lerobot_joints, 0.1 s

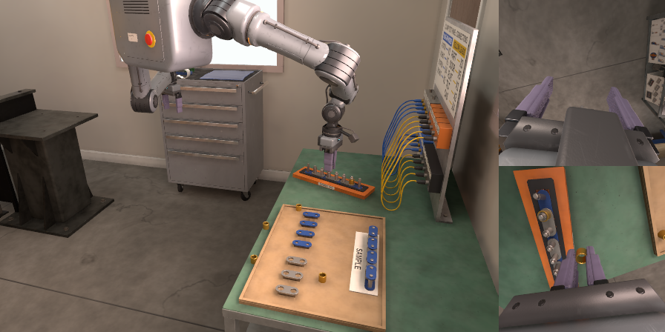R joints 37 66 -68 97 -64 -21 12, 368 -411 946, 0 0 -100, -99 -16 0, 18. L joints 2 5 35 103 10 -107 -44, 361 500 1007, 0 0 -100, 0 -100 0, 94. Torso joints 633. Base. Camera -777 -1092 1539, 66 63 -41, 68 -73 -2
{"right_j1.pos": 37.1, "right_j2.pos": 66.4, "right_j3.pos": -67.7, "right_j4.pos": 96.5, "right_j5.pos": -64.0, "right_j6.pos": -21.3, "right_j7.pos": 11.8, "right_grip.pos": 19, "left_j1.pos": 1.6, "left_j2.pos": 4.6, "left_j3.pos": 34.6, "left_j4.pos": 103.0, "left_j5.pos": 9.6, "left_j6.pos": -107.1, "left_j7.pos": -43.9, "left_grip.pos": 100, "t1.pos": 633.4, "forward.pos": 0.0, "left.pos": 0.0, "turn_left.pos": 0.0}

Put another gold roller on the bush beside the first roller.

{"right_j1.pos": 40.3, "right_j2.pos": 61.6, "right_j3.pos": -66.6, "right_j4.pos": 86.8, "right_j5.pos": -66.2, "right_j6.pos": -20.1, "right_j7.pos": 10.5, "right_grip.pos": 0, "left_j1.pos": 1.6, "left_j2.pos": 4.6, "left_j3.pos": 34.6, "left_j4.pos": 103.0, "left_j5.pos": 9.6, "left_j6.pos": -107.2, "left_j7.pos": -44.0, "left_grip.pos": 100, "t1.pos": 633.4, "forward.pos": 0.0, "left.pos": 0.1, "turn_left.pos": 0.0}
